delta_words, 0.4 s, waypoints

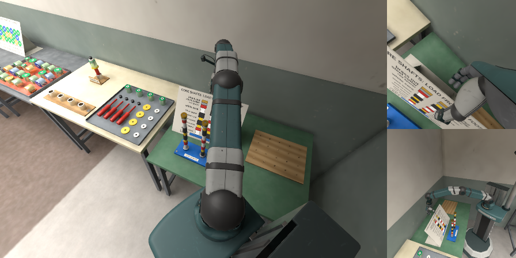R 109 634 776, -25 82 -52, 33 57 75, 64, tips 15 7 124, 21 86 126, 4 86 125. Base. Head -36 52. Camera 1645, 0 78 62, 100 0 0

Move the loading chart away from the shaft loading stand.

R left 4 down 44 near 9 tipnear 2 ccw 1t500500500i500500500 B500500500
